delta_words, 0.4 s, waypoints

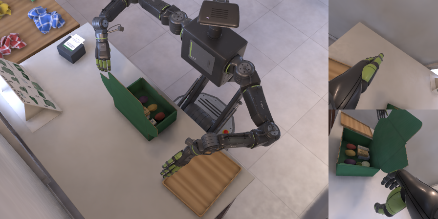R -281 1553 1172, 0 100 -8, 10 -8 -99, 51, tips 15 14 124, 21 80 125, 4 80 125, -13 81 122, -28 82 110. L 29 1470 633, -69 49 53, 28 -49 82, 28, tips 55 -103 76, 26 -140 101, 4 -153 102, -17 -145 98, -39 -120 89. Base. Camera 2506, 1 87 50, 100 -1 0

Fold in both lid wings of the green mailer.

R left 2 away 8 cw 1 open 1t500500500i500500500m500498500r500500500l500499500 L left 2 up 4 away 8 tipnear 1t500499499i500497496m500500500r500500500l500497497 B442423500
